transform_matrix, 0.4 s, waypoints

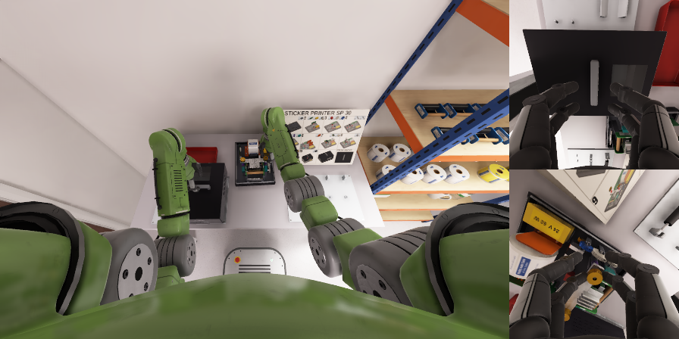R 588 -69 113, 0 0 -100, -79 -61 0, 32, tips 18 -24 146, 18 24 146, -18 19 148, -18 -17 148. L 413 254 183, 0 0 -100, 100 0 0, 46, tips 18 31 147, 18 -31 146, -18 -31 147, -18 31 146. Base. Head 0 60. Camera 101 1 826, 50 0 -87, 0 -100 0
right matrix: 0.612 -0.790 -0.001 0.588 -0.790 -0.612 -0.003 -0.069 0.001 0.003 -1.000 0.113; gripper: 0.032; thumb: 0.018 -0.024 0.146; index: 0.018 0.024 0.146; middle: -0.018 0.019 0.148; ring: -0.018 -0.017 0.148
left matrix: -0.003 1.000 -0.001 0.413 1.000 0.003 -0.001 0.254 -0.001 -0.001 -1.000 0.183; gripper: 0.046; thumb: 0.018 0.031 0.147; index: 0.018 -0.031 0.146; middle: -0.018 -0.031 0.147; ring: -0.018 0.031 0.146
base: 0.000 0.000 0.000
head: 0.002 1.048

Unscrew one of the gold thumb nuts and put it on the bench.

right matrix: 0.829 -0.559 -0.004 0.592 -0.559 -0.829 -0.004 -0.064 -0.001 0.006 -1.000 0.113; index: 0.018 0.023 0.146; middle: -0.018 0.011 0.146; ring: -0.018 -0.007 0.144
left matrix: -0.003 1.000 0.000 0.413 1.000 0.003 0.000 0.254 0.000 0.000 -1.000 0.183; gripper: 0.047; index: 0.018 -0.032 0.146; middle: -0.018 -0.032 0.146
